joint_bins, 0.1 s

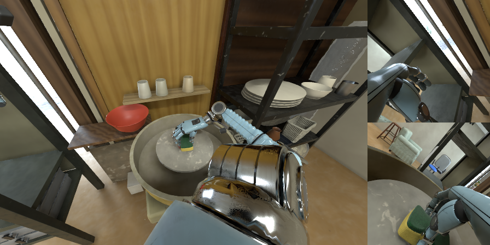R joints -31 46 43 99 103 -76 -70, 269 -476 93, 6 0 -100, 80 60 5, 50, tips 16 51 128, 25 118 127, 6 117 127, -11 113 123, -28 115 106. L joints 126 31 -88 76 -99 75 -105, 599 -101 453, 0 0 -100, -100 0 0, 108, tips 16 -23 126, 25 -155 127, 6 -155 127, -11 -156 122, -28 -156 103. Torso joints 455. Camera 70 -77 579, 36 -70 -62, -89 -46 0

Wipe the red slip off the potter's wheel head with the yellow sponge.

129 128 127 128 127 129 129 111 128 128 128 128 128 128 128 128 128 128 128 128 128 128 128 128 128 128 128 128 128 128 255 128 128 128 128 128 128 128 128 128 128 128 128 128 128 128 128
